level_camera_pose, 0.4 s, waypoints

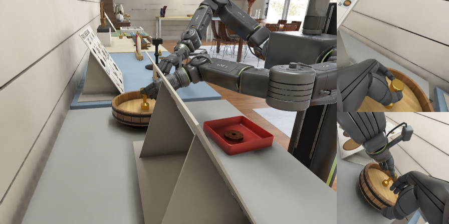R 7 258 868, -21 94 -27, -58 -34 -74, 40, tips 13 13 105, 18 65 105, 4 65 105, -10 65 102, -23 68 92. L -72 261 758, -75 51 42, 48 -1 88, 13, tips 13 -21 104, 14 -56 105, 5 -36 61, -8 -34 54, -18 -33 49. Base. Camera 366, 0 41 91, 100 -1 0
R502565467479594473442466426040t500500500i500500500m500500500r500500500l500500500 L482565439425551542548499588013t500500500i500500500m500500500r500500500l500500500 B500500500

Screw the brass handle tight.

R502564467478594473442466426040i500500499 L482565440425551542548499588000t507451468i510546463m500500495r500500497l501500497
